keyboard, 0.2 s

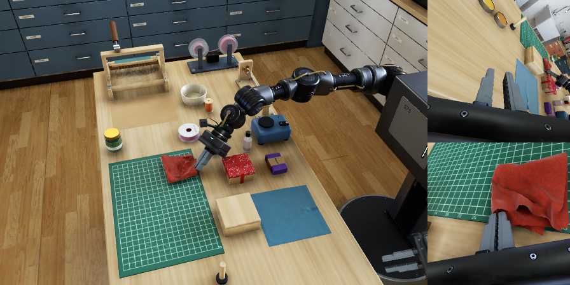R -52 971 922, -57 62 -54, -59 16 80, 2. L 439 887 506, -90 43 3, -25 -59 77, 16. Camera 1816, 0 68 73, 100 0 0

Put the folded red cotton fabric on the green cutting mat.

R> a8 w2 k1 e1 j2 z3
